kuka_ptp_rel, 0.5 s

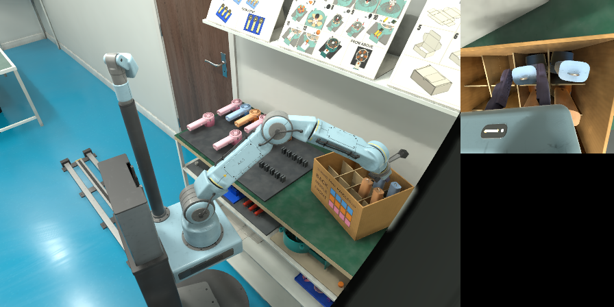R joints 11 44 -30 74 41 55 103, 708 -265 160, 56 4 -82, 4 -100 -2, 41. Torso joints 448. Base. Camera -178 -881 1085, 32 71 -63, 89 -46 -7

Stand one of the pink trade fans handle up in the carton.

PTP_REL {A1 0.37, A2 0.18, A3 0.08, A4 -0.32, A5 -0.03, A6 0.25, A7 -0.22}
